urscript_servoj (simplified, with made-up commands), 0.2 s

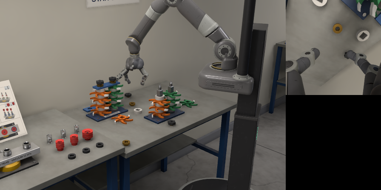R joints -10 41 -17 103 -9 40 -21, 617 -88 166, 4 -18 -98, 99 11 2, 66, tips 0 -46 176, 30 123 159, 0 43 178, -30 122 159. Torso joints 865. Base. Camera -224 1956 903, 34 -87 -35, -93 -36 1
servoj([-0.1674, 0.7079, -0.3002, 1.8006, -0.1567, 0.6989, -0.3694])
rq_move(145)
set_thumb([0.000, -0.046, 0.176])
set_index([0.030, 0.123, 0.159])
set_middle([0.000, 0.043, 0.178])
set_ring([-0.030, 0.122, 0.159])
set_torso([0.865])
set_base([0.000, 0.000, 0.0000])

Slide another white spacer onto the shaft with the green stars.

servoj([-0.0649, 0.7697, -0.2117, 1.6979, -0.1624, 0.6961, -0.5337])
rq_move(144)
set_index([0.030, 0.125, 0.157])
set_middle([0.000, 0.044, 0.178])
set_ring([-0.030, 0.125, 0.157])
set_base([0.000, 0.000, 0.0001])
